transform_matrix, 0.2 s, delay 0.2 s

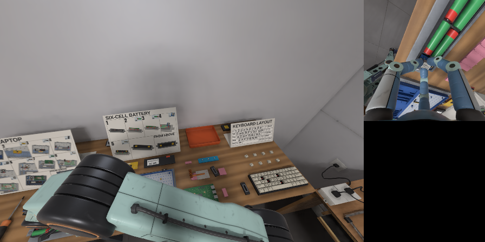R 290 531 41, 7 1 -100, 98 -18 7, 11, tips 0 -11 145, 14 7 146, -13 7 146. Base. Camera 45 181 754, 67 -25 -70, -35 -94 0
matrix: 0.181 0.981 0.070 0.290 0.983 -0.183 0.012 0.531 0.025 0.067 -0.997 0.041; gripper: 0.011; thumb: 0.000 -0.011 0.145; index: 0.014 0.007 0.146; middle: -0.013 0.007 0.146
base: 0.000 0.000 0.000

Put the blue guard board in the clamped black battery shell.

matrix: 0.182 0.983 0.035 0.292 0.983 -0.183 0.016 0.531 0.022 0.031 -0.999 0.040; thumb: 0.000 -0.012 0.145; index: 0.015 0.008 0.146; middle: -0.014 0.007 0.146
